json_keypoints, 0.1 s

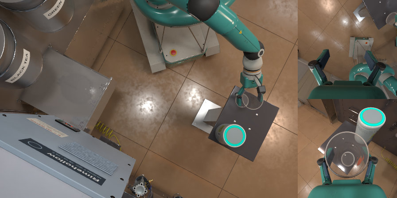R 631 57 111, 76 -8 -65, -10 -99 0, 75. L 534 318 261, 0 0 -100, 0 -100 0, 96. Camera 585 -348 1228, -7 1 -100, 29 96 -1
{"right": {"points": [539.7, 66.9, 188.4, 635.8, 104.9, 110.9, 626.1, 10.0, 111.1]}, "left": {"points": [533.9, 318.3, 381.4, 534.0, 260.4, 261.4, 533.9, 376.4, 261.4]}}

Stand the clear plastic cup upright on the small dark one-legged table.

{"right": {"points": [579.0, 90.1, 179.0, 670.9, 136.0, 101.4, 670.3, 42.7, 101.6]}, "left": {"points": [534.0, 318.3, 381.3, 533.9, 260.2, 261.3, 533.9, 376.2, 261.3]}}
